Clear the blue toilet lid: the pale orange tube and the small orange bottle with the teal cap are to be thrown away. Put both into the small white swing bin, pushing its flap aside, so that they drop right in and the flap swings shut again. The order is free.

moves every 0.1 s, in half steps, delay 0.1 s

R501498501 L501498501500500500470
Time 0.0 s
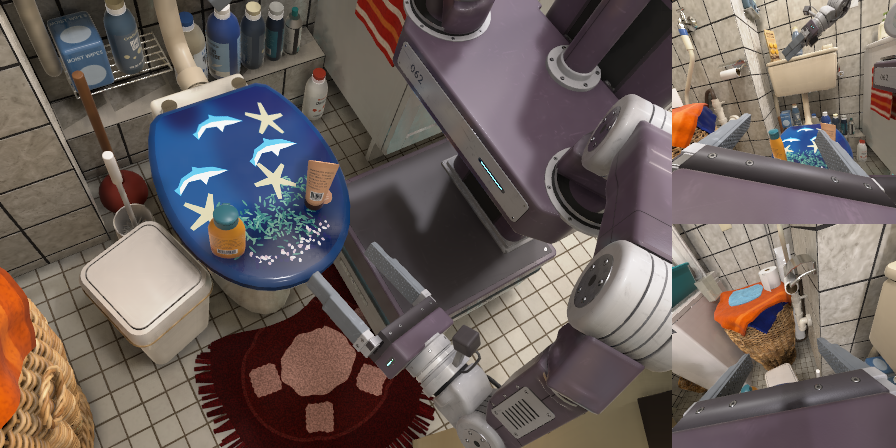C563 R470632402429550450444505583110e567557430 L526671321435507576571541557110e581606289

L491502505499498496500
L477510514496496487500
L460518522493492479500
L449524527492490472500
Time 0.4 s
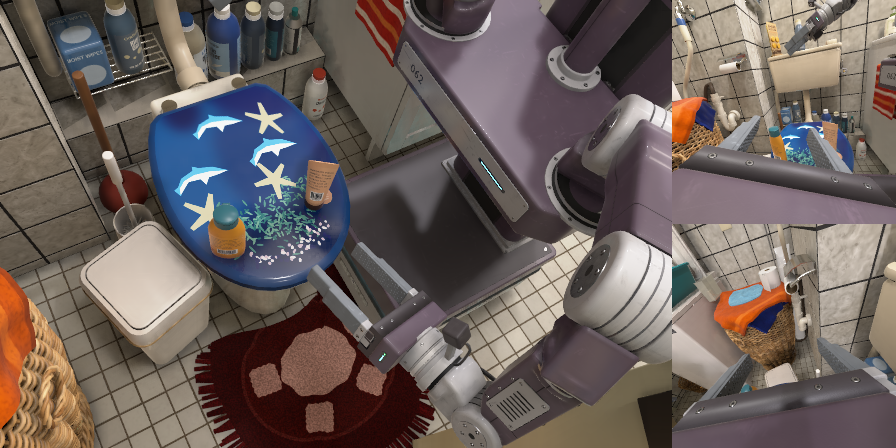C563 R470632402429550450445505583110e567557430 L522672323434512574572538558080e579605290

L444526531491490467500
L443526533491490467500
L443526533491490467500
L443526530489492466500
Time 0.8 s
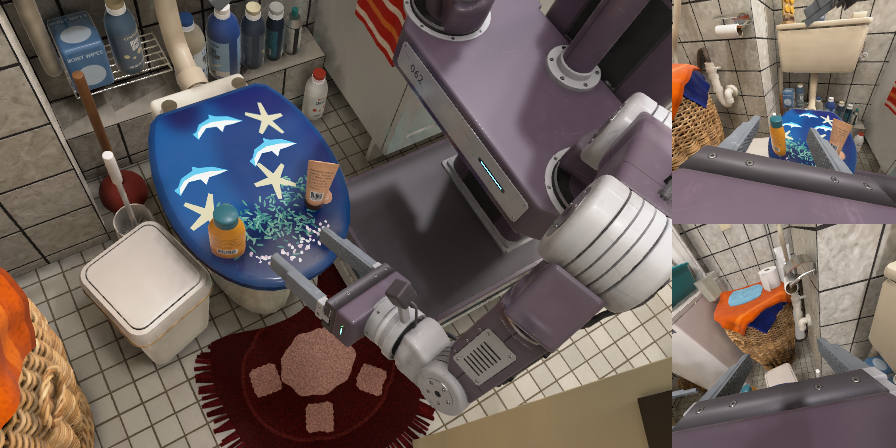C563 R470632402429550450445505583110e567557430 L510678330435532569576524561080e572598299

L443526530488494467500
L444526531488494467500
L449526530488496467500
L454522527491496470500
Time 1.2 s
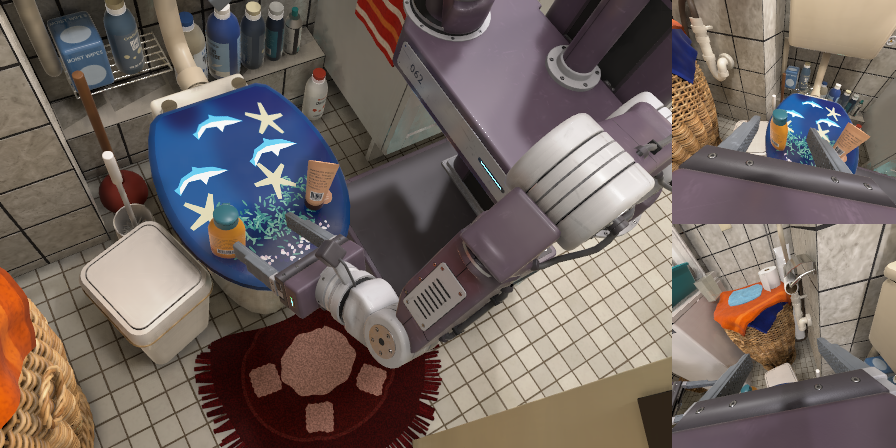C563 R470632402429550450445505583110e567557430 L499683336441550564577511562080e564594311

L464516521492496477500
L474510514493498484500
L486504508496498493500
hold
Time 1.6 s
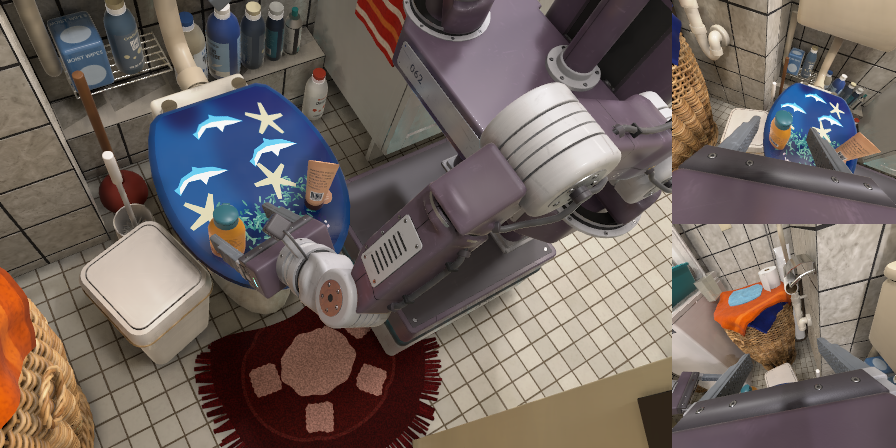C563 R470632402429550450445505583110e567557430 L491687341451563560577501563080e559594318

L500498500
L501498499500500500500
hold
hold
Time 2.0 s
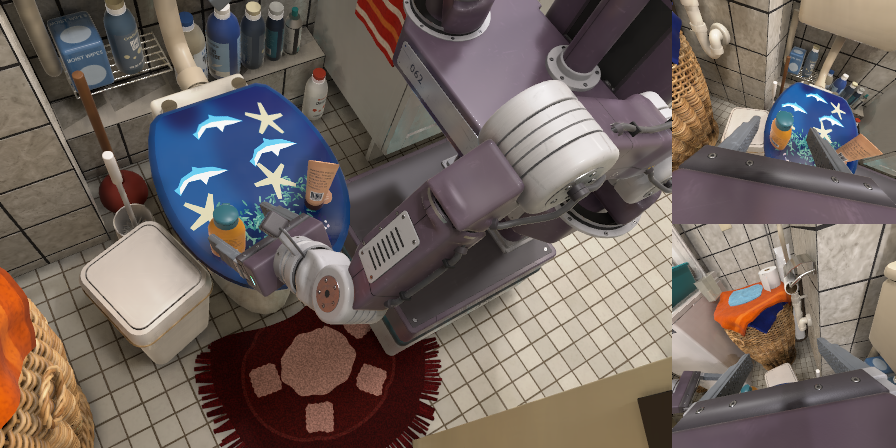C563 R470632402429550450444505583110e567557430 L490688341451564559577500564080e559594319

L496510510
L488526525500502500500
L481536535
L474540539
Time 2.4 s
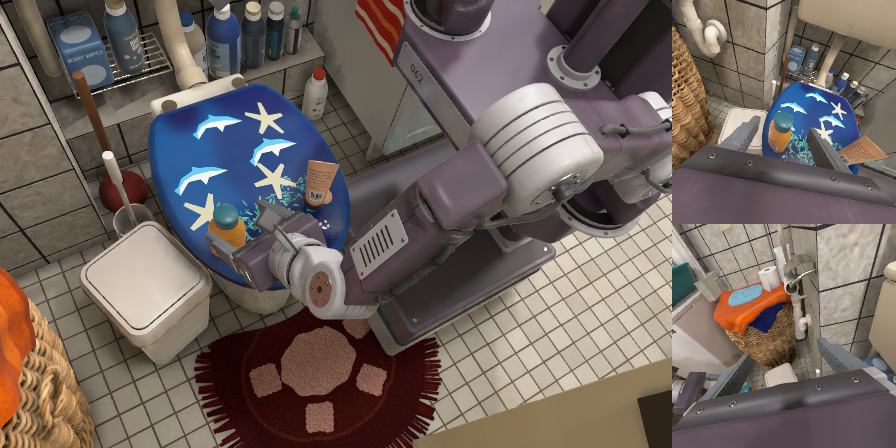C563 R470632402429550450444505583110e567557430 L489691343452564559577500563080e557596320

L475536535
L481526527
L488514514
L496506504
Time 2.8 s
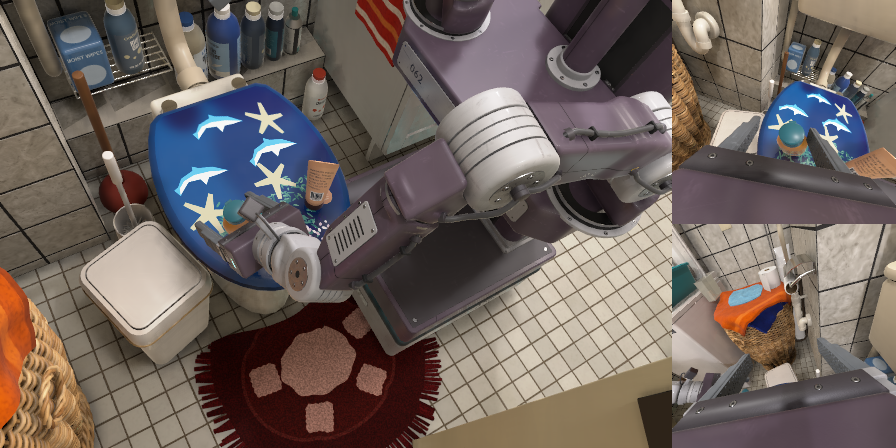C563 R470632402429550450444505583110e567557430 L484699351452564560578499563080e552603323

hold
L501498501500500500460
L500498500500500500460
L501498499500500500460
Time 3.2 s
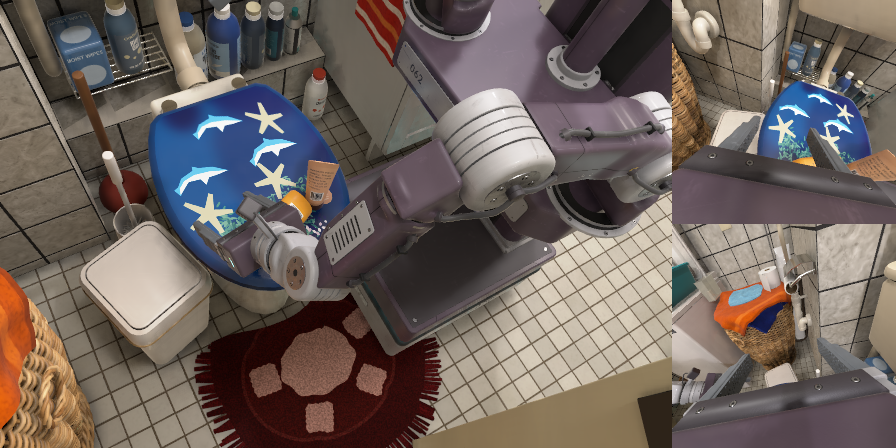C563 R470632402429550450444505583110e567557430 L483699351452564559578500563080e551604324

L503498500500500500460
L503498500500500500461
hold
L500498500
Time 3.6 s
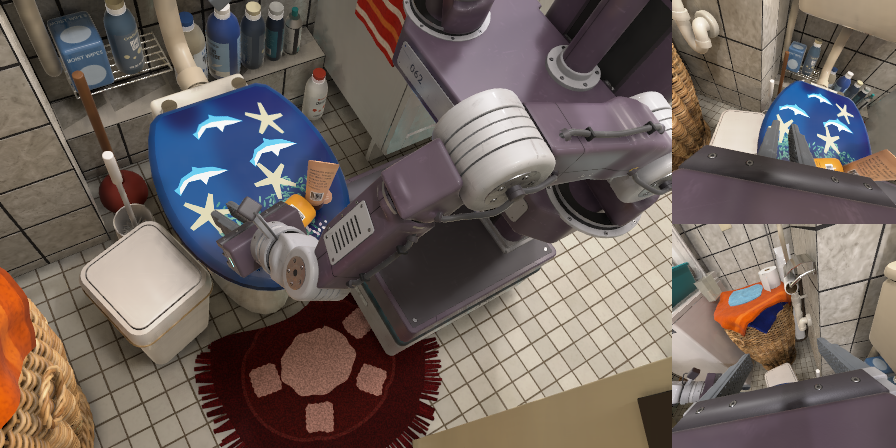C563 R470632402429550450444505583110e567557430 L483699351452564560578500563017e551604324

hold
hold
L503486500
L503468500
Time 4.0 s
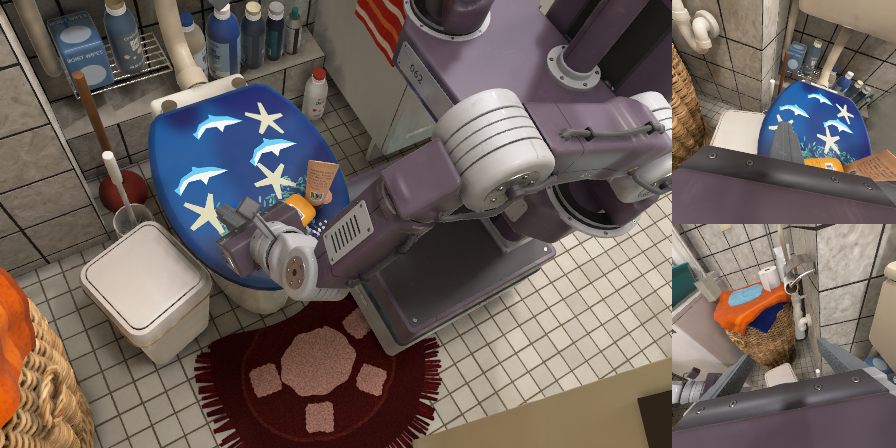C563 R470632402429550450444505583110e567557430 L483699351452564560578500563000e551604324

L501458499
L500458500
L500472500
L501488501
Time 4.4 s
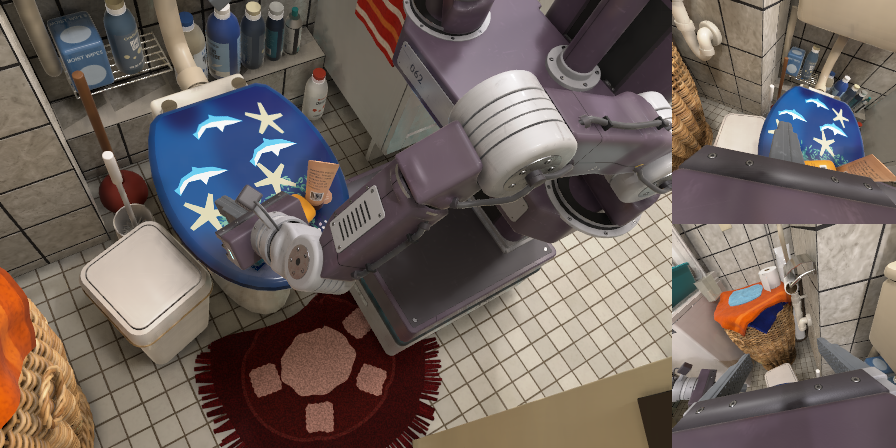C563 R470632402429550450444505583110e567557430 L483691351452564559577500563000e553598325

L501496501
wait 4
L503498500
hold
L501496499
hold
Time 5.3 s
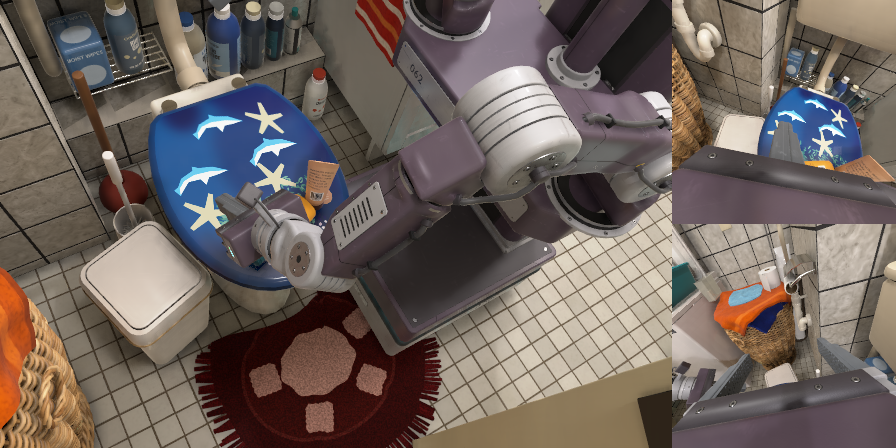C563 R470632402429550450444505583110e567557430 L483690351452564559578500563000e554597325

hold
L521502507501508501540
L544504516501518501540
L563506525501528501540
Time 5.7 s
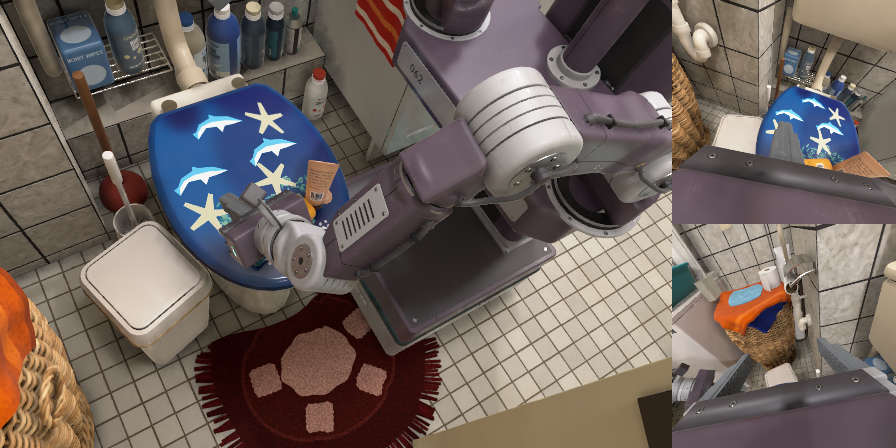C563 R470632402429550450444505583110e567557430 L486691352454564562580500560002e554597325

L574508528503534503540
L580510531504536501540
L583510531504538501530
L583510531504538501500
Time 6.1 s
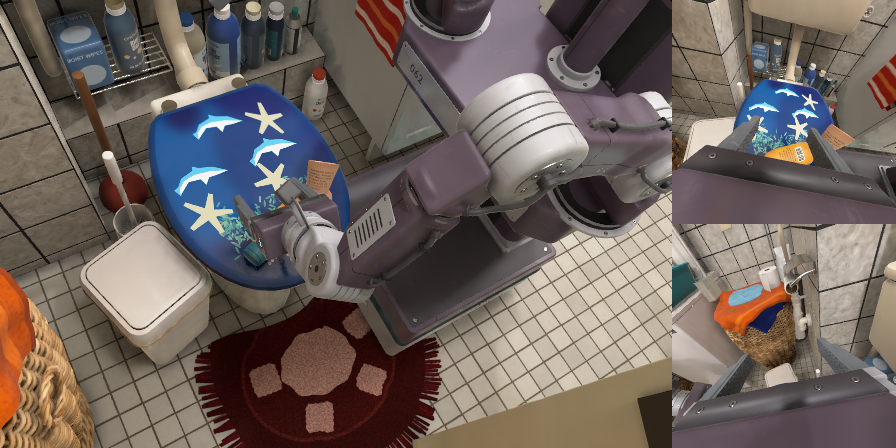C563 R470632402429550450444505583110e567557430 L501693358469562572592500539088e555597323

L581510530503536500500
L576510527503534500500
L567508524504532499500
L552506517504524499500
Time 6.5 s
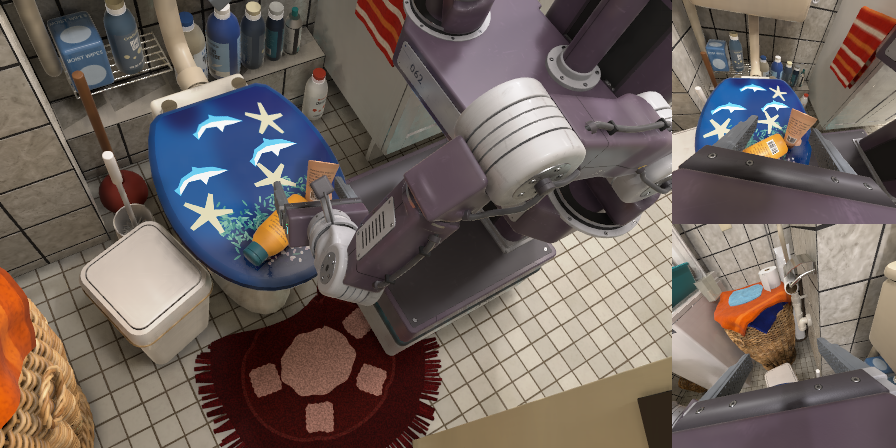C563 R470632402429550450444505583110e567557430 L518695364487560579599501515088e554598322

L534502512503516500500
L517502506
L507500502
hold
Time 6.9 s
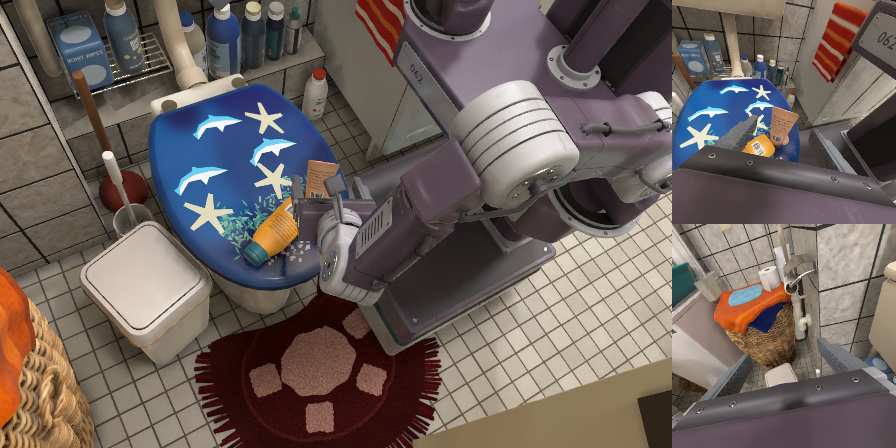C563 R470632402429550450444505583110e567557430 L524696366495559581600500506088e554599323

hold
L500514520
L498528538
L498536549499502499500
L498536552
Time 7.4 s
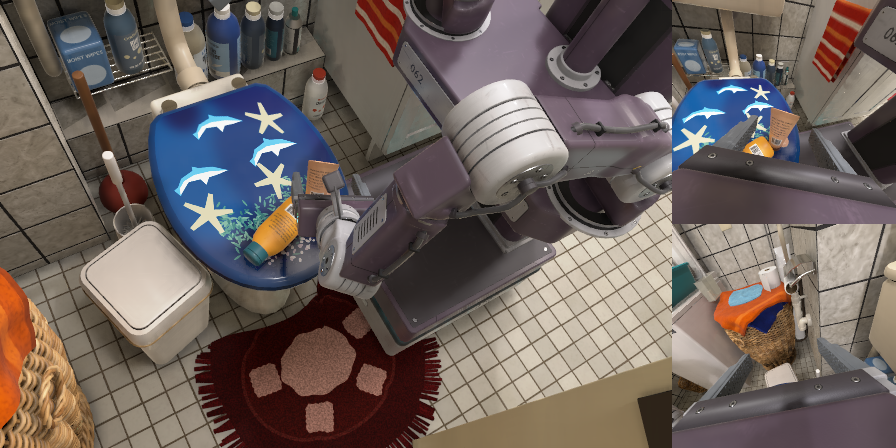C563 R470632402429550450444505583110e567557430 L523699370496559581600500505088e552601325

L498532544
L499524531
L500512517
hold
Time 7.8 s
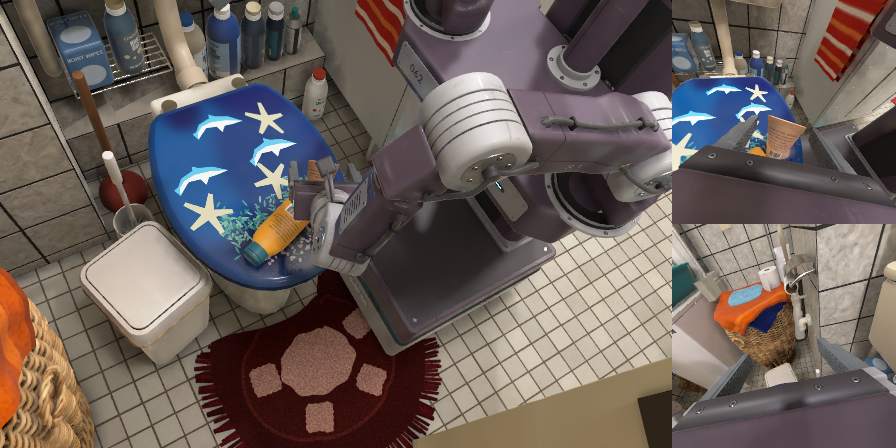C563 R470632402429550450444505583110e567557430 L523705379497559581600499504088e548606331

hold
L501498499501500501460
L501498499500500500460
L500498500500500500460
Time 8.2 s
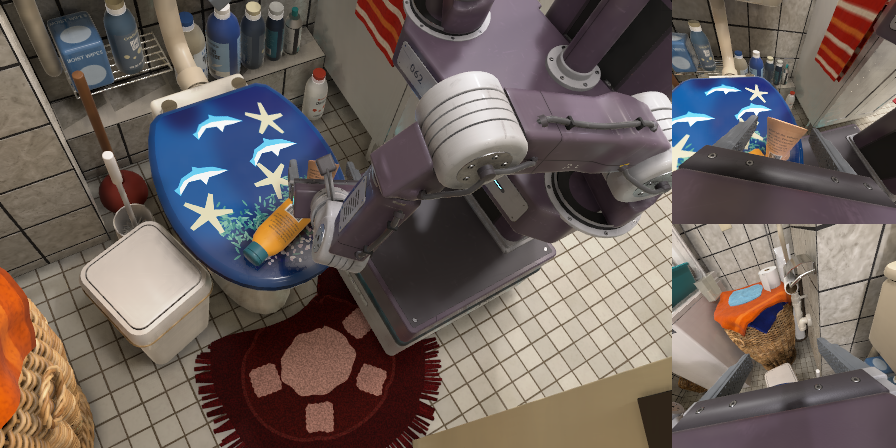C563 R470632402429550450444505583110e567557430 L523706381496559581600500505088e548607331

L501498501500500500460
L503496500500500500490
L501478499500500500490
L500462500500500500490
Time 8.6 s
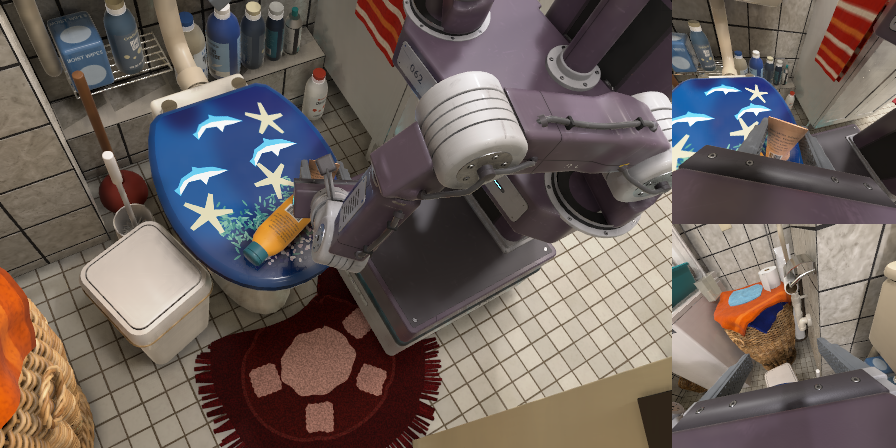C563 R470632402429550450444505583110e567557430 L523706381497559581600500505049e548607331

L501458501
L503464500
L501478499
L500490500
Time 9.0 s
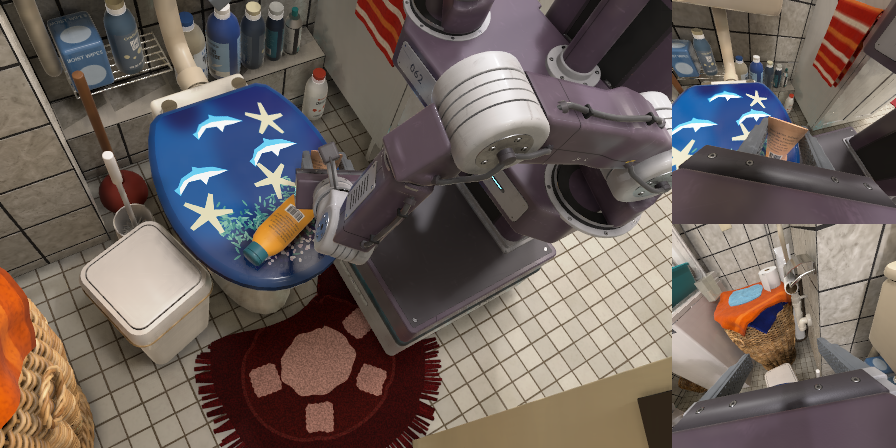C563 R470632402429550450444505583110e567557430 L523698381496559580600500505049e550600332

hold
hold
L492476494500496503500
L476456487500490503500
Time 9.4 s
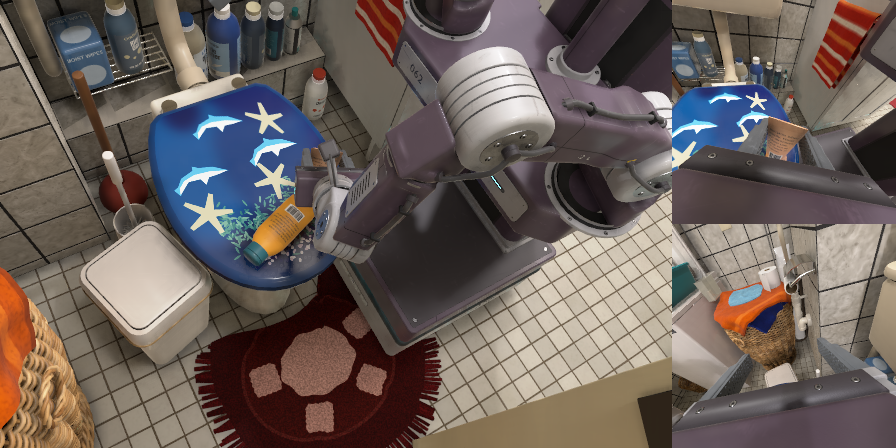C563 R470632402429550450444505583110e567557430 L523697381497559581600499505049e550599332

L447462471500480500500
L417482455500470500500
L402492447499464501500
L398494446497462500500
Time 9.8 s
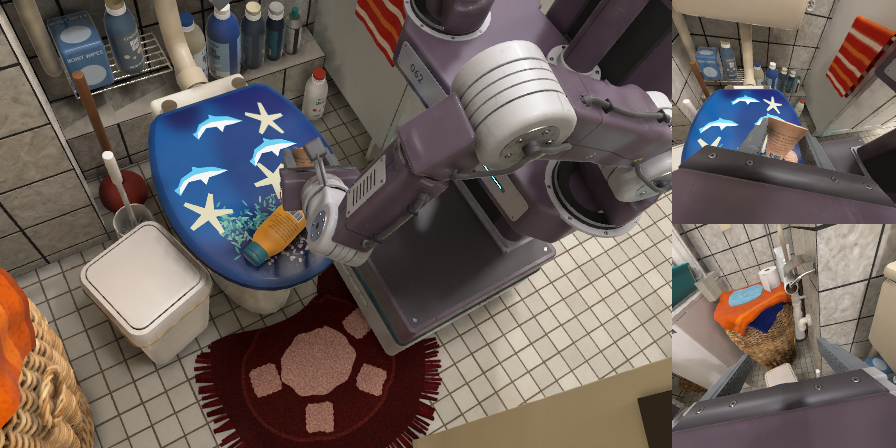C563 R470632402429550449444505583110e567557430 L514691376488559579599500515049e553596330

L401494446497462500500
L401494446499462501500
L401494443499460501500
L399496442497460500500
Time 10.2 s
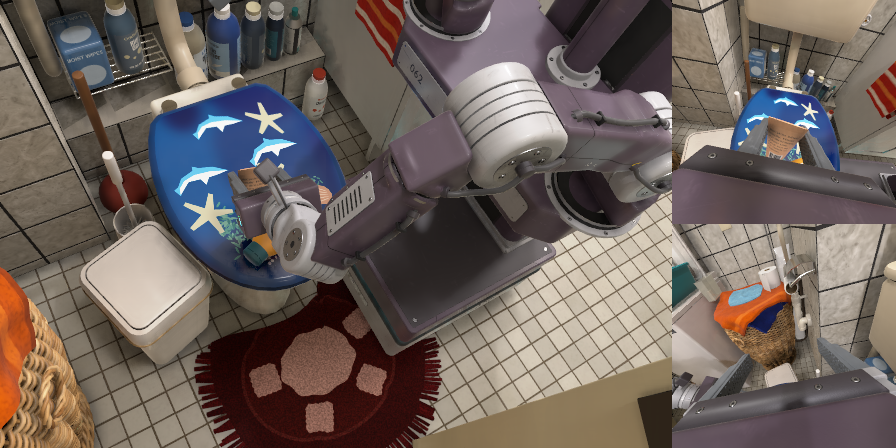C563 R470632402429550450444505583110e567557430 L490690363466561572590500543049e552599327

L399494442497460500500
L401494443497462500500
L401494443499460501500
L403494443499460501500
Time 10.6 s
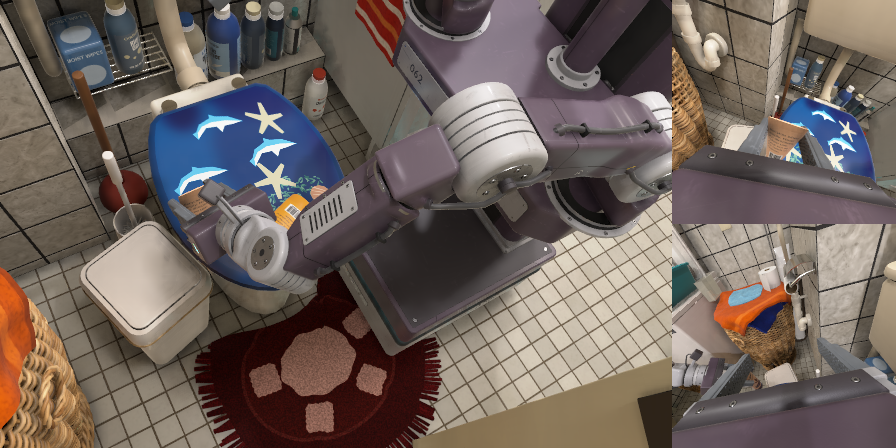C563 R470632402429550450444505583110e567557430 L469689351449562559575499566049e550605326

L410496447499464501500
L420500452497468500500
L441506465499476501500
L465510478499484501500
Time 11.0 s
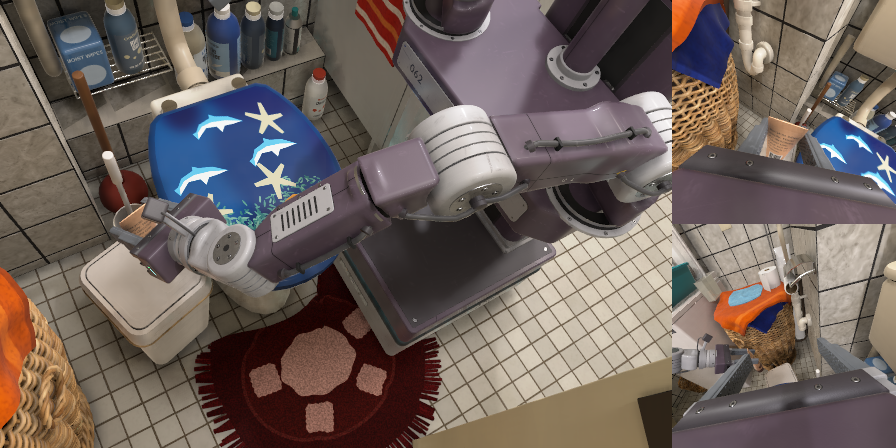C563 R470632402429550450444505583110e567557430 L450689340436563544556499583049e547615327

L485506490
hold
hold
L501498501
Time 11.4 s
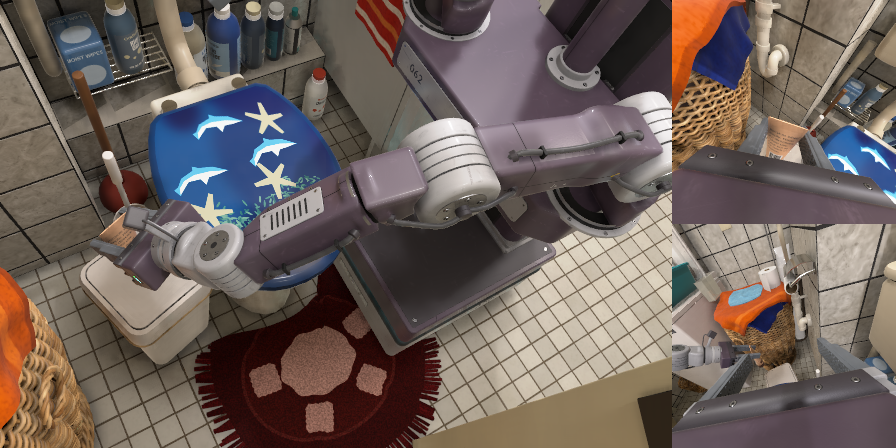C563 R470632402429550450444505583110e567557430 L445691337433563539550500587049e546620327

R501500499
R501504499e497506500 L501504501e500506500
R503514500e500516500 L503514500e500516500
R503526500e500530500 L501526499e500528500
R503538500e497538500 L501536499e500540500
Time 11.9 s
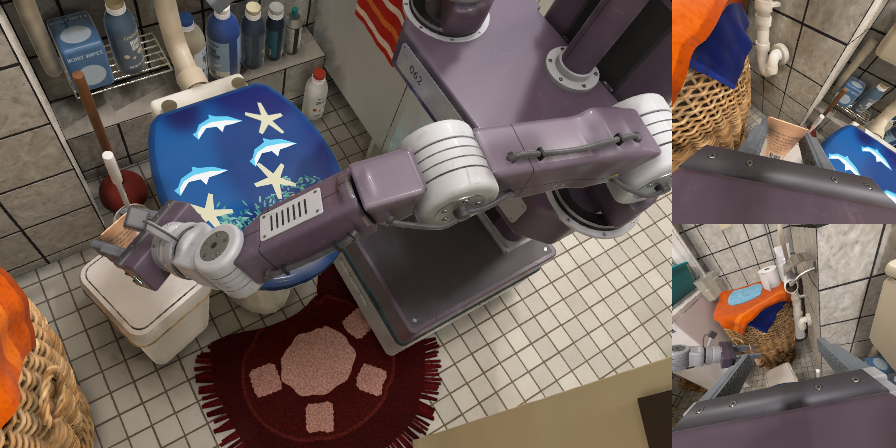C563 R470634402430550450444505583110e566559430 L445692337433563539550500587049e546621327

R500546500e493542501 L501546501e500546500
R500548500e493542501 L501548501e500548500
R503546500e494542500 L501546499e500548500
R503540500e500540500 L501540499e500542500
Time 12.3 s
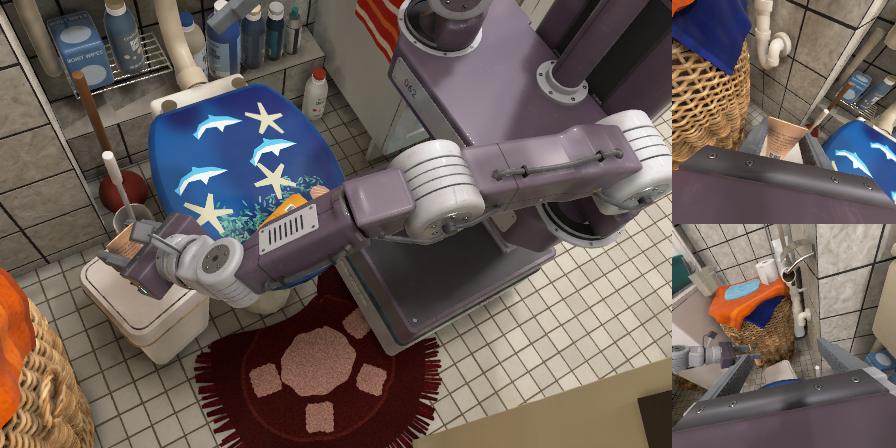C563 R470644402429550450444505583110e565567430 L445702337433563539550500587049e546631327

R503538500e500542500 L503538500e500540500
R503540500e500542500 L501538501e500540500
R503540500e499542501 L501540501e500542500
R500538500e500540500 L501538499e500540500
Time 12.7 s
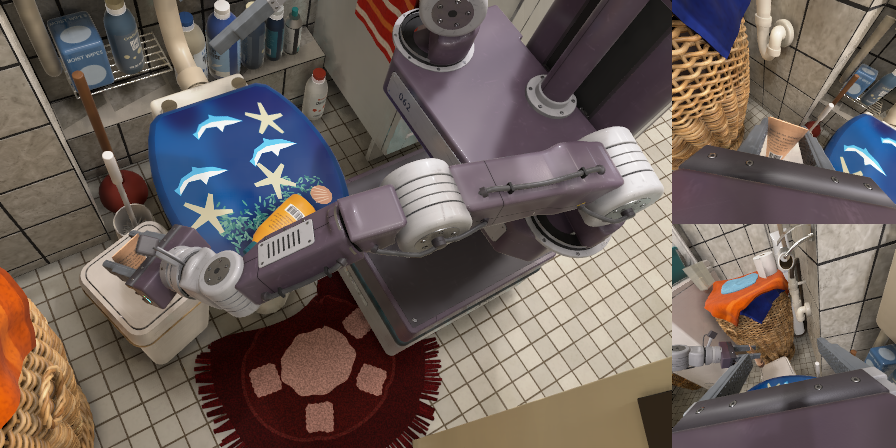C563 R470653402429550449444505583110e565576430 L445711337433563539550500587049e545640327

R500538500e500542500 L501538499e500540500
R503540500e500542500 L501538499e500540500
R503538500e500542500 L501538501e500540500
R503540500e500540500 L501538501e500540500
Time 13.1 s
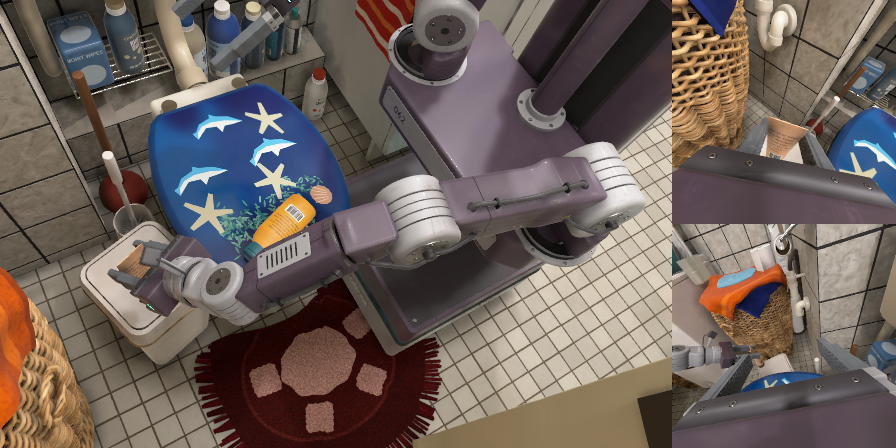C563 R470662402430550450444505583110e565585430 L445720337433563539550500587049e546649327

R503538500e500542500 L503536500e500538500
R501538499e500542500 L501538499e500540500
R500538500e500542500 L501538499e500542500
R501538501e503542500 L500538500e500540500
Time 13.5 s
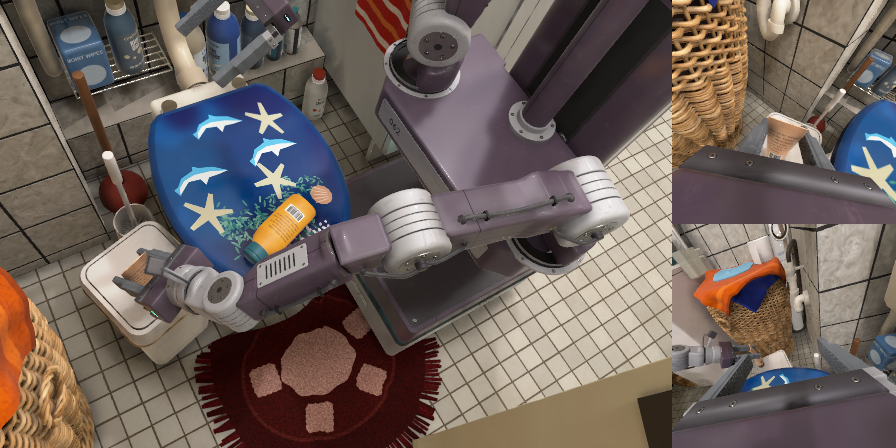C563 R470670402429550449444505583110e565594430 L445729337433563539550500587049e546658327

R503530500e510542499 L500530500e500534500
R501518499e510532499 L501518501e501522501
hold
hold
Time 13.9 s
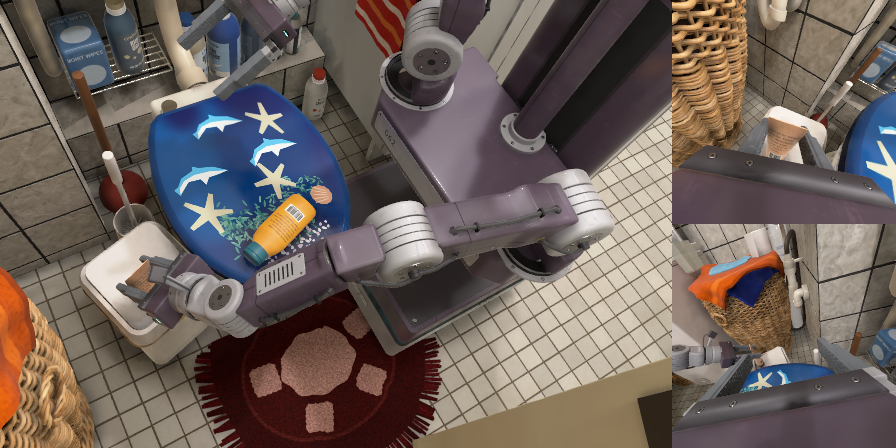C563 R470677402429550450445505583110e567603430 L445736337433563539550500587049e546665327

L501498499
R503500500
hold
L500500500
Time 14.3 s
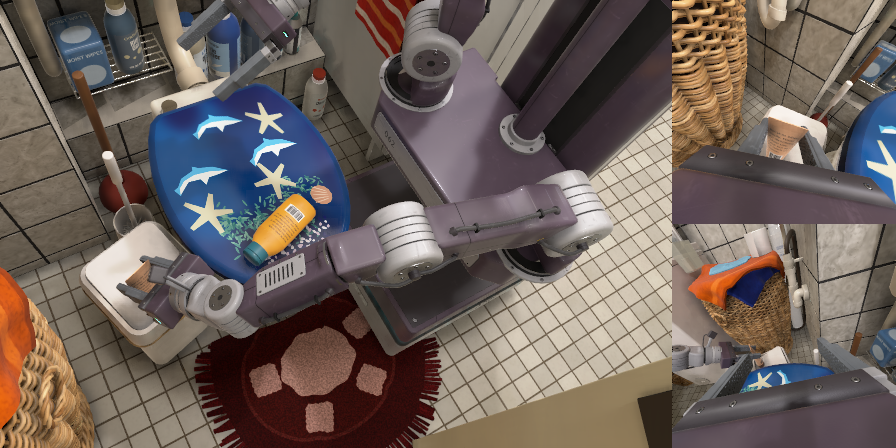C563 R470677402429550450444505583110e567603430 L445736337433563539550500587049e546665327

L500516500
L501534501
L501546501
L500546500
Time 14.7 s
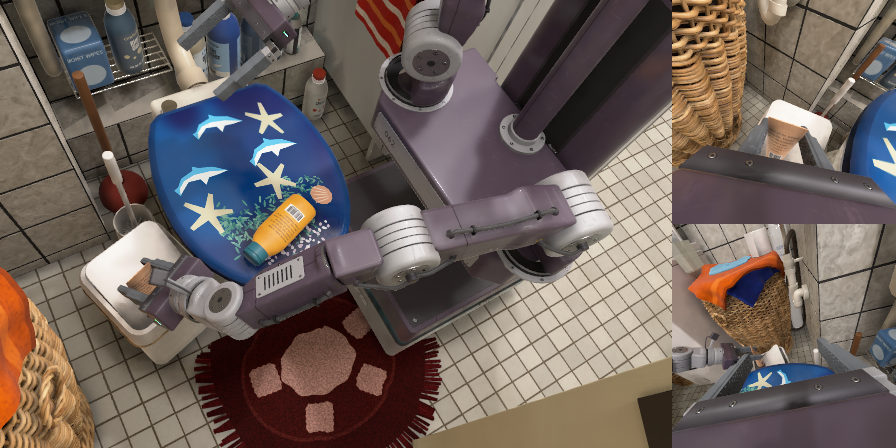C563 R470677402429550450444505583110e567603430 L445739337433563539550500587049e545668327

L500540500
L500530500
L500514500
L500502500499500501500
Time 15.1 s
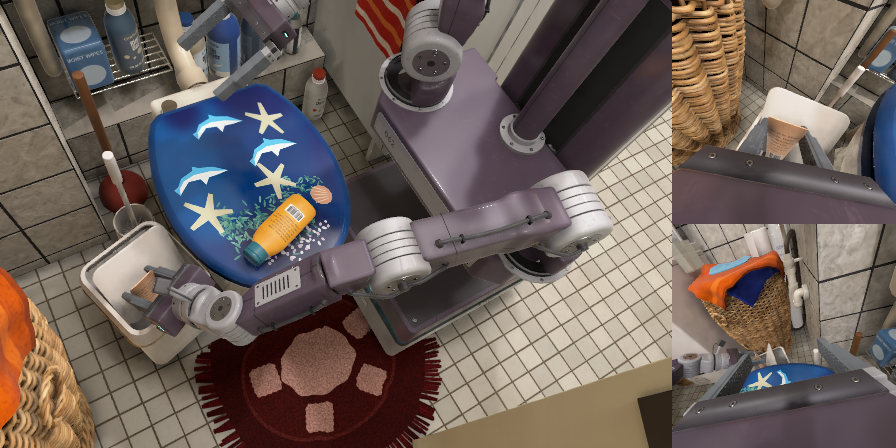C563 R470677402429550450444505583110e567603430 L445749337433563539550500587049e545677327

L500498500
hold
L501498499500500500529
hold
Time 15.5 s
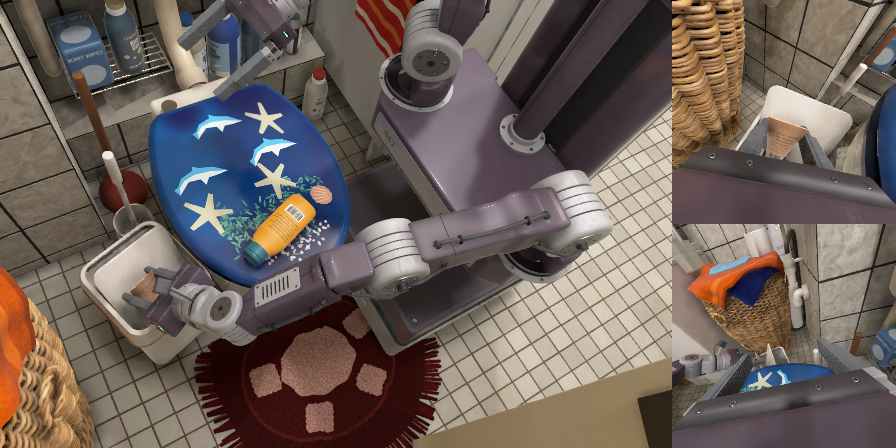C563 R470677402429550450444505583110e567603430 L445749337433563539550501586049e545677327

hold
hold
hold
hold
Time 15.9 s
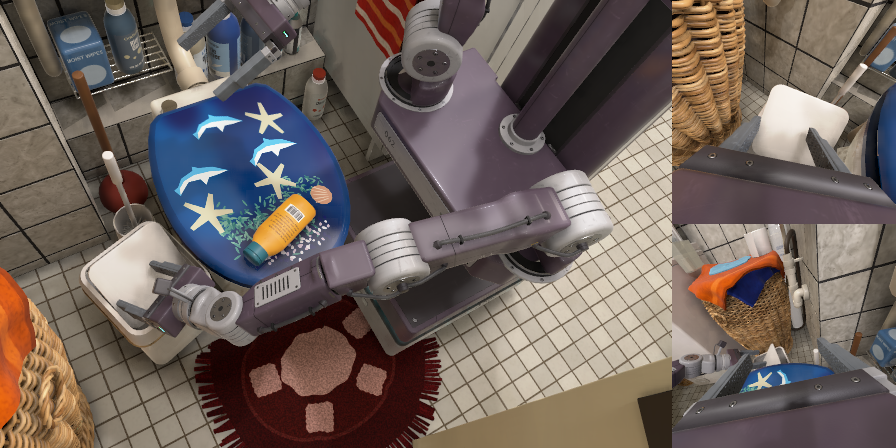C563 R470677402429550450444505583110e567603430 L445749337433563539550501587078e545677327

L503472500
L508442500500502500514
L525418500497510494500
L544410499495518489500
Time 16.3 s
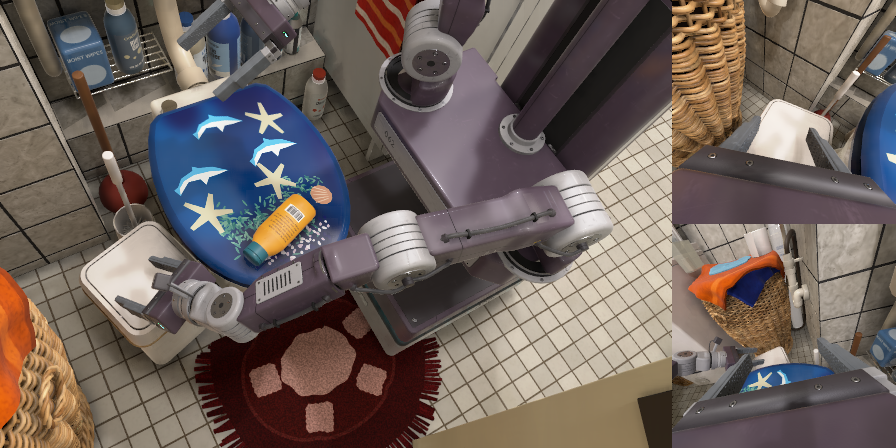C563 R470677402429550450444505583110e567603430 L446742337434564539551501586082e545671327

L558414500490524484500
L565424501488528481500
L566432503485532481500
L566438506483532483500
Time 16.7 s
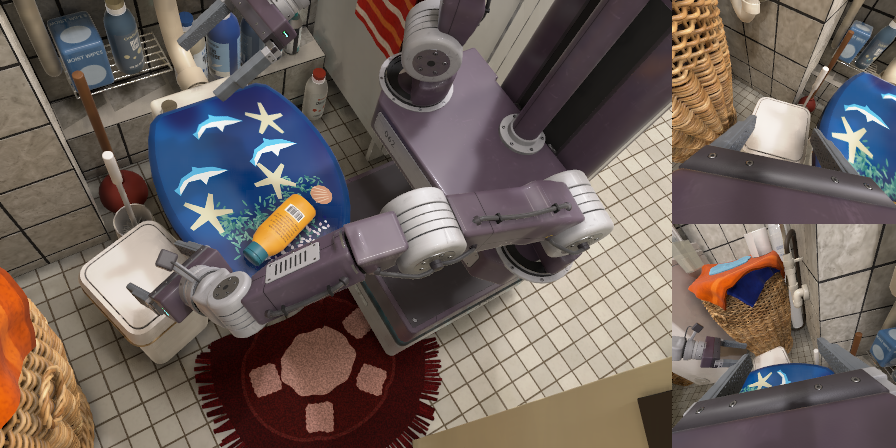C563 R470677402429550449444505583110e567603430 L456726337446572544563501577092e549653326

L566448508483532483500
L562456512483532483500
L558468517482532484500
L556478521480532485500
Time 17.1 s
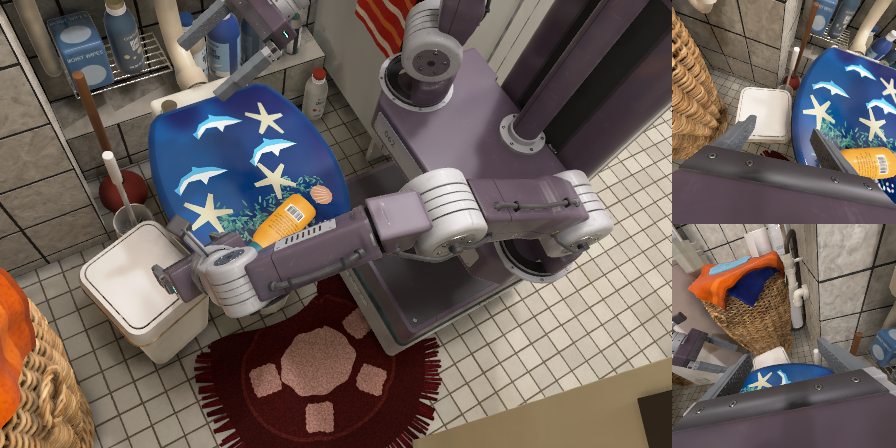C563 R470677402429550450444505583110e567603430 L471714339467583544581501559092e552644328

L552486525479532487500
L549494528479530487500
L549500531479530490500
L548500529478532491500
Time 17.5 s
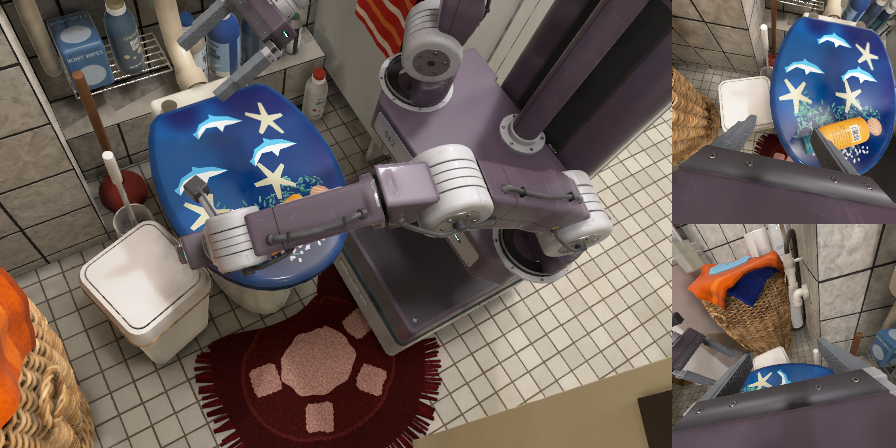C563 R470677402429550450444505583110e567603430 L481712345484592536592501539092e553639333

L548500529478532491500
L545500529479530493500
L543500528479530495500
L543500528477530497500
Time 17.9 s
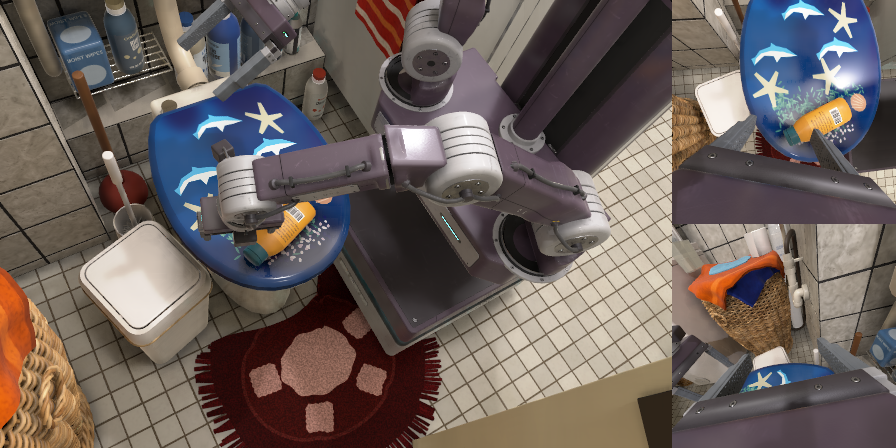C563 R470677402429550450444505583110e567603430 L489712350494597525598501520092e555634341

L542500529476530498500
L542498529476530498500
L540498528477530500500
L540498528479530501500
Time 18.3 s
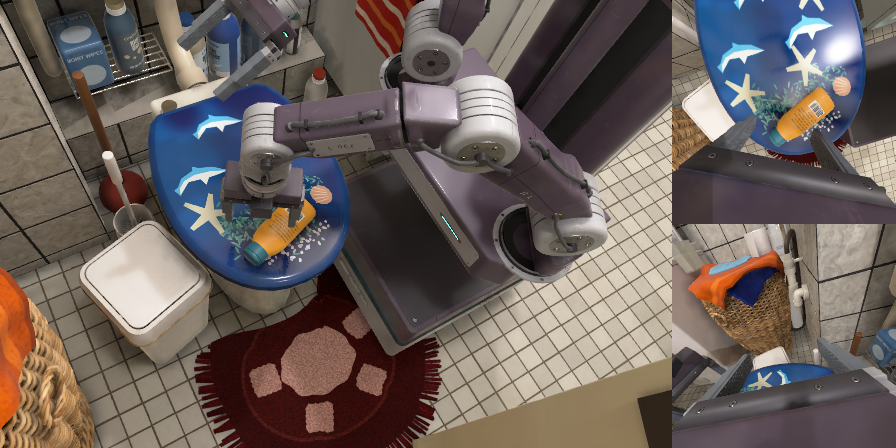C563 R470677402429550450444505583110e567603430 L499712357500600507600501494092e560627349

L540498528477530502500
L539498529479530504500
L538498528477530505500
L536498526479528507500
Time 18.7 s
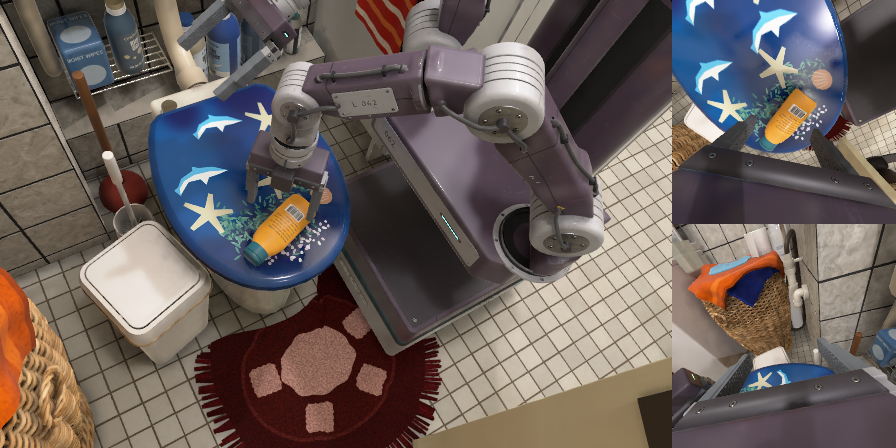C563 R470677402429550450444505583110e567603430 L507712363496599491596501472092e567621357

L533498526481526507500
L529498525484524507500
L522498517489518505500
L517498512491512503500
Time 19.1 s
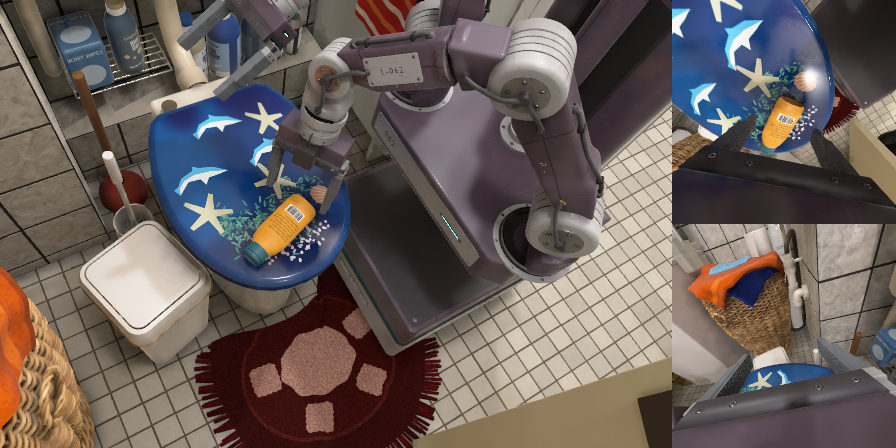C563 R470677402429550449444505583110e567603430 L514712369488597478589501454092e574617363

L508498506496506501500
hold
hold
hold
hold
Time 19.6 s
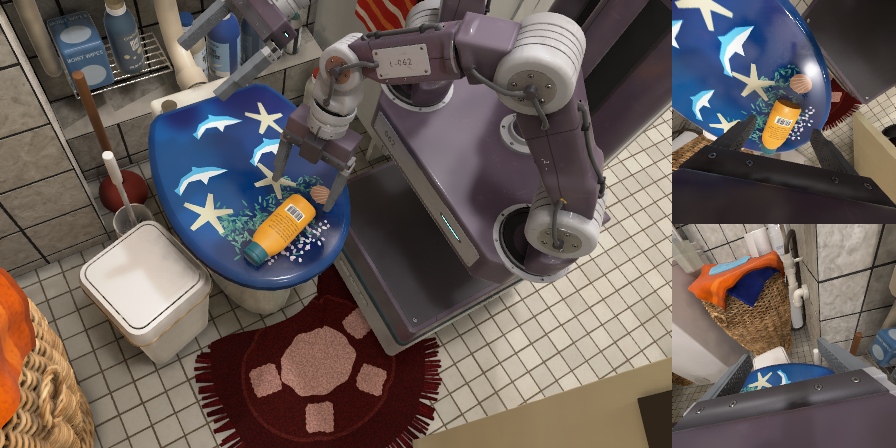C563 R470677402429550450444505583110e567603430 L515712370486596476587501451092e576616364

hold
L500500497
hold
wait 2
L497522494
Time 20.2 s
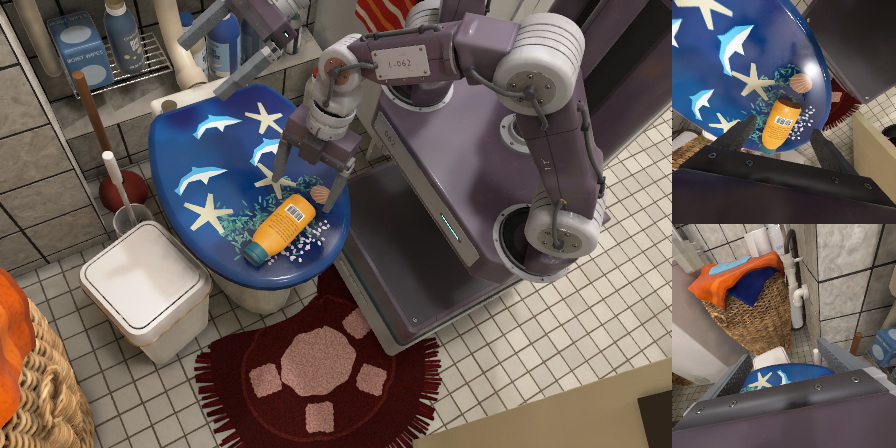C563 R470677402429550450444505583110e567603430 L515712370486596476587500451092e576616364

L495546489
L493558484
L492560486
L493552487500500500500
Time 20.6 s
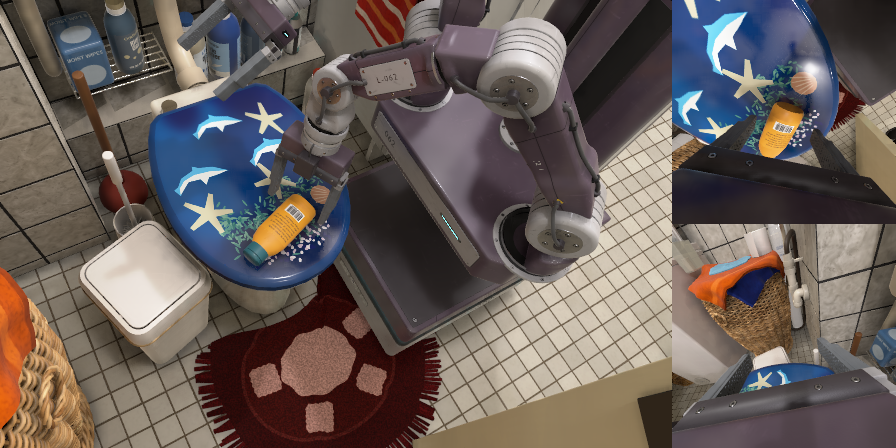C563 R470677402429550450444505583110e567603430 L514720368486596476587500451092e572619365

L495538489
L497520494
hold
hold
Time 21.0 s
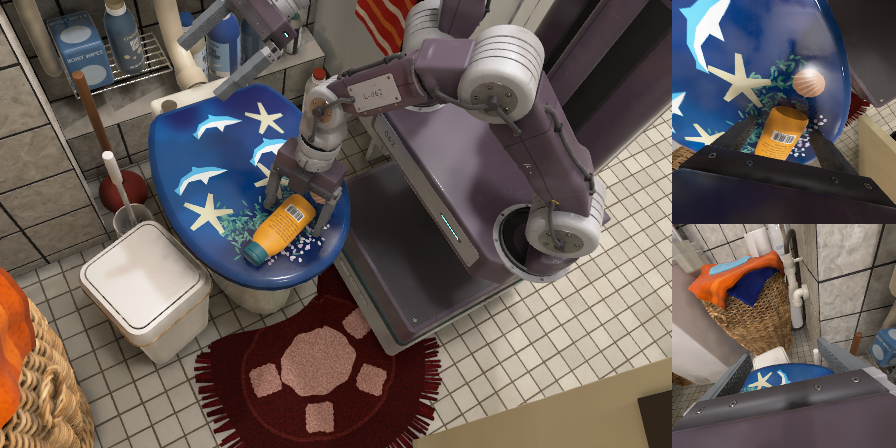C563 R470677402429550450444505583110e567603430 L513729366487596476587500451092e567623365

L501498501500500500460
L500498500500500500460
L501498499500500500460
L501498499500500500460
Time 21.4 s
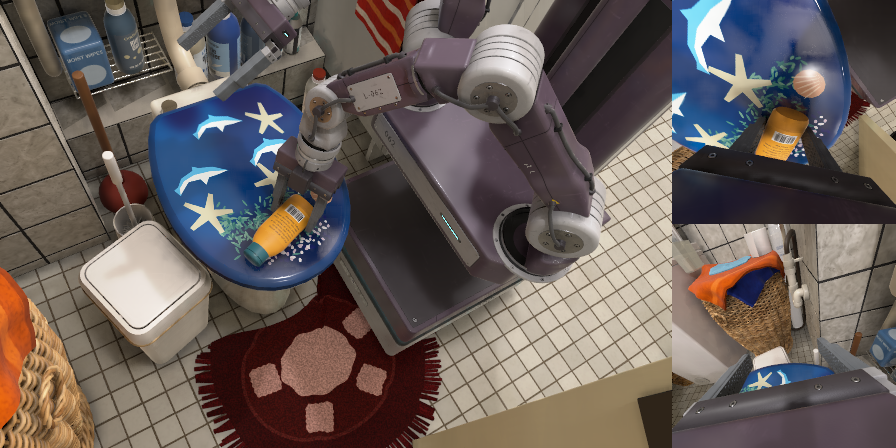C563 R470677402429550450444505583110e567603430 L513729366487596476587500451062e567623365

L501496499500500500490
L500480500500500500490
L500462500501500501490
L500456500
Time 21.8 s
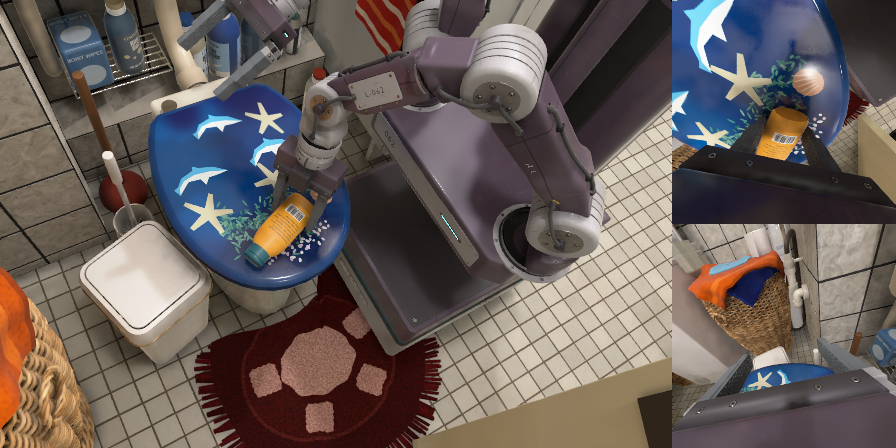C563 R470677402429550449444505583110e567603430 L513727366487596476587500451062e568622365

L501462499500500500500
L501476499499500499490
L501492499500500500490
L500498500500500500490
